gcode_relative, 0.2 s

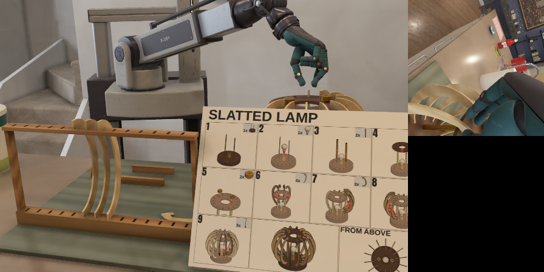R 567 478 1187, 43 -13 -89, 29 96 0, 14, tips 15 33 122, 24 62 123, 7 62 123, -8 31 78, -18 32 70. Base. Camera 1697 202 1412, -95 1 -30, 2 100 -3

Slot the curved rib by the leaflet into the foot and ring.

G91 G1 X1.9 Y-22.9 Z21.7 A1.4 B-0.4 C0.4 S14.4
M100 (thumb) -0.1 -1.0 0.0
M100 (index) 0.0 1.6 0.2
M100 (middle) 0.0 1.3 0.4
